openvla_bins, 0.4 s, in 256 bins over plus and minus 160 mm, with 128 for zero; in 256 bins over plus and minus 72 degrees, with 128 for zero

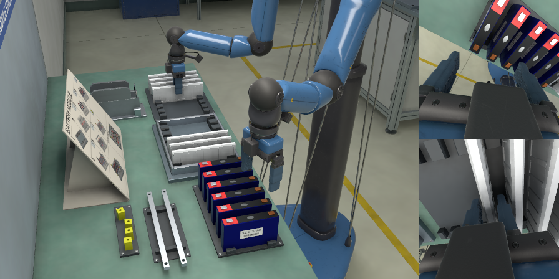R -129 -205 1933, 0 85 53, -25 -52 82, 28. L 125 89 1174, 0 85 53, -57 -44 70, 94. Base. Camera 895, 0 -85 -53

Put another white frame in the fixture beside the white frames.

128 128 128 128 128 128 17 128 128 128 128 128 128 255 128 128 128
